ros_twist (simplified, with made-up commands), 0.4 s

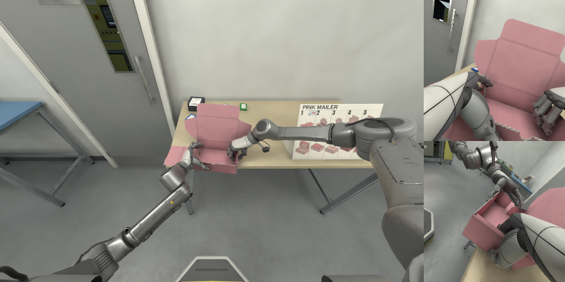R 607 -133 28, 0 1 -100, 8 100 1, 5, tips 17 41 132, 25 62 134, 7 62 133, -11 67 130. L 602 35 57, 38 -74 -55, -92 -35 -17, 104, tips 8 19 128, 26 -122 128, 15 -128 126, -14 -130 123. Base. Head 0 45. Camera 134 -2 637, 71 0 -71, 0 -100 0

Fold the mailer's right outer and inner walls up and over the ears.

right_twist: {linear: {x: -0.001, y: -0.003, z: 0.006}, angular: {x: 0.48, y: -0.05, z: 0.01}}
right_gripper: {position: 0.001}
right_thumb: {thumb_x: -0.001, thumb_y: 0.006, thumb_z: -0.002}
right_index: {index_x: 0.000, index_y: -0.002, index_z: -0.001}
right_middle: {middle_x: -0.001, middle_y: -0.006, middle_z: -0.002}
right_ring: {ring_x: 0.000, ring_y: -0.005, ring_z: 0.000}
left_twist: {linear: {x: 0.000, y: 0.000, z: 0.000}, angular: {x: 0.00, y: 0.00, z: 0.00}}
left_gripper: {position: 0.104}
left_thumb: {thumb_x: 0.000, thumb_y: -0.002, thumb_z: 0.001}
left_index: {index_x: 0.000, index_y: 0.000, index_z: 0.000}
left_middle: {middle_x: 0.000, middle_y: 0.003, middle_z: 0.002}
left_ring: {ring_x: -0.001, ring_y: 0.004, ring_z: 0.003}
cmd_vel: {linear: {x: 0.000, y: 0.000}, angular: {z: 0.000}}
head: {pan: 0.00, tilt: 0.00}
